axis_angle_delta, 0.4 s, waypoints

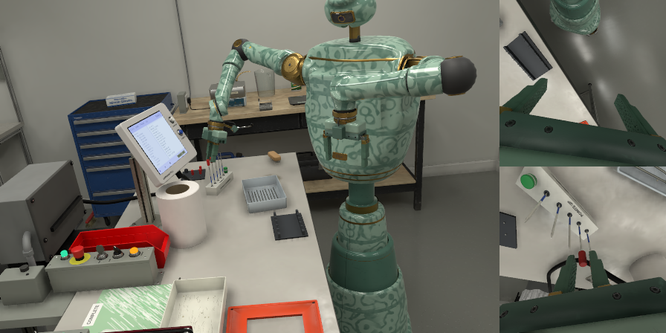R 288 -521 148, 33 -6 -94, 15 99 0, 22. L 321 134 273, 0 0 -100, 0 100 0, 110. Base. Camera 1387 790 769, -66 -66 -37, -67 73 -11

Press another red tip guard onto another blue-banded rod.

right position: -0.3 -0.5 2.0; rotation: -0.66 -0.75 0.05 0.1
left position: 0.0 0.0 0.0
base: 0.0 0.0 0.0
